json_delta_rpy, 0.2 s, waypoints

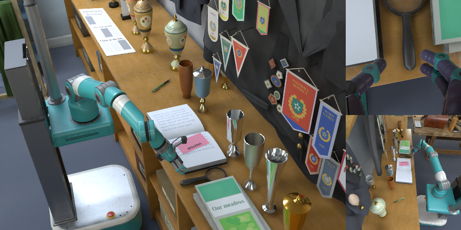R 372 -523 865, 51 -10 -85, -4 -99 9, 39, tips 0 -27 122, 10 26 123, -10 27 123. Camera 66 -1652 2079, 19 75 -63, 96 -28 -5

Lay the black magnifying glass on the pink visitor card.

{"arm": {"position": {"x": -8.0, "y": -11.9, "z": -16.6}, "rotation": {"roll": 0.0, "pitch": -6.0, "yaw": 2.5}, "thumb": {"thumb_x": 0.0, "thumb_y": -0.1, "thumb_z": 0.0}, "index": {"index_x": 0.0, "index_y": 0.1, "index_z": -0.1}, "middle": {"middle_x": 0.0, "middle_y": 0.1, "middle_z": -0.1}}}
